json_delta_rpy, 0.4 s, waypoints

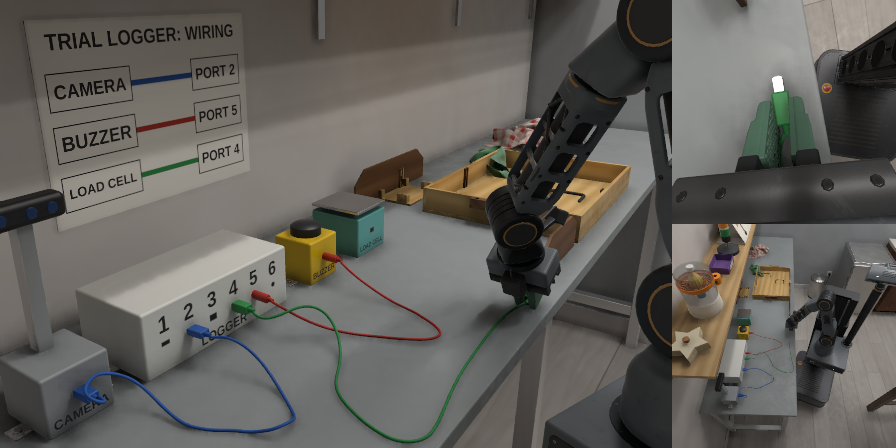R -38 -304 20, -50 -15 -86, -28 96 0, 13. Base. Camera 752 269 481, -54 -77 -34, -82 58 0

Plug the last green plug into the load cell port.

{"arm": {"position": {"x": 10.5, "y": -19.7, "z": 40.0}, "rotation": {"roll": 5.6, "pitch": -2.9, "yaw": 0.1}, "grip": 0.00}, "base": {"forward": 0.3, "left": 0.0, "turn_left": 0.0}}
